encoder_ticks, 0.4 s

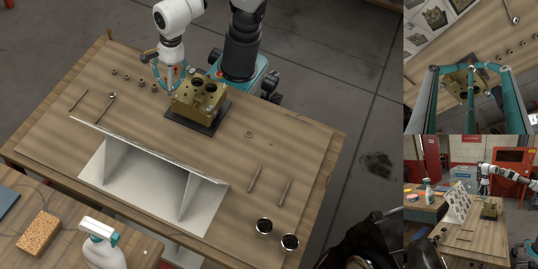R joints 123 10 -82 76 103 -104 -142, 688 49 158, 1 0 -100, -85 -53 -1, 17, tips 0 -14 199, 14 8 199, -13 7 200. Torso joints 154. Base. Camera 1451 535 1250, -51 -24 -83, -51 86 7
3446,2160,1120,2915,3225,861,427,17,0,-14,199,14,8,199,-13,7,200,154,0,0,2048

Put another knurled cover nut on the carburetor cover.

3425,2158,1139,2949,3216,854,196,3,0,-6,196,0,1,194,1,-1,194,155,0,0,2048
